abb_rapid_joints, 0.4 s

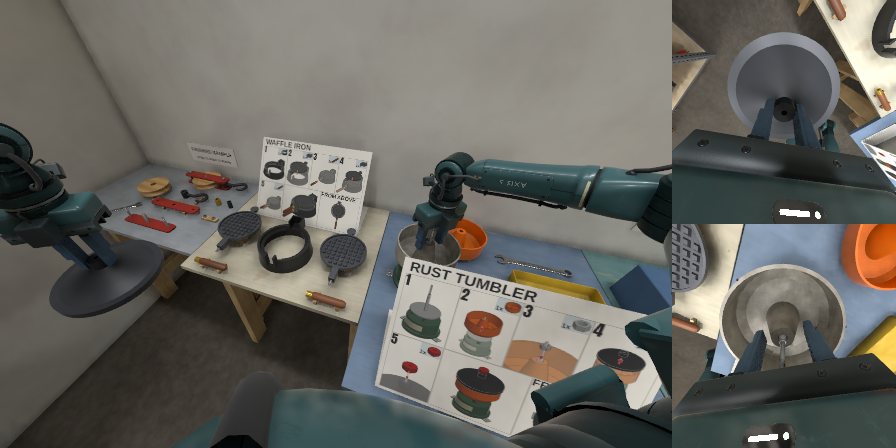R joints 87 63 -101 90 -92 76 22, 476 -382 165, 0 0 -100, 8 -100 0, 52. L joints 118 51 -122 92 -73 80 34, 497 306 289, 1 0 -100, -1 -100 0, 27. Torso joints 459. Base. Head -16 41. Camera 111 -23 616, 73 -21 -66, -27 -96 0
T_ROB_R: MoveAbsJ [87.5,63.3,-101.3,90.3,-91.5,76.4,22.5], vmax, fine, tool0;
T_ROB_R: g_MoveTo 52.0;
T_ROB_L: MoveAbsJ [117.9,50.9,-122.1,91.7,-73.0,79.6,34.1], vmax, fine, tool0;
T_ROB_L: g_MoveTo 27.1;
Set_torso [459.4];
Set_base [0.0,0.0,0.0];
Set_head [-15.9,40.9];

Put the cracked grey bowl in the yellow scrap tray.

T_ROB_R: MoveAbsJ [86.9,63.2,-101.4,90.1,-91.8,75.6,22.5], vmax, fine, tool0;
T_ROB_L: g_MoveTo 1.4;
Set_base [0.0,-0.2,0.0];
